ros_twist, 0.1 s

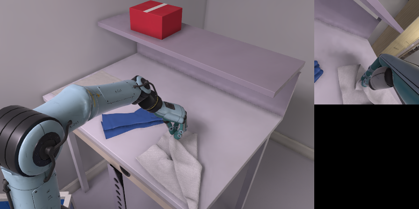R 553 361 82, 7 1 -100, 99 12 7, 0, tips 17 51 149, 26 60 150, 5 63 150, -15 58 144, -33 60 130. Camera 457 -380 788, 3 79 -61, 100 -4 0

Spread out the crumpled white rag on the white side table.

twist: {linear: {x: 0.172, y: -0.029, z: 0.059}, angular: {x: 0.00, y: 0.00, z: -0.10}}
gripper: {position: 0.000}
thumb: {thumb_x: 0.000, thumb_y: 0.000, thumb_z: 0.000}
index: {index_x: 0.000, index_y: 0.000, index_z: 0.000}
middle: {middle_x: 0.000, middle_y: 0.000, middle_z: 0.000}
ring: {ring_x: 0.000, ring_y: 0.000, ring_z: 0.000}
little: {little_x: 0.000, little_y: 0.000, little_z: 0.000}
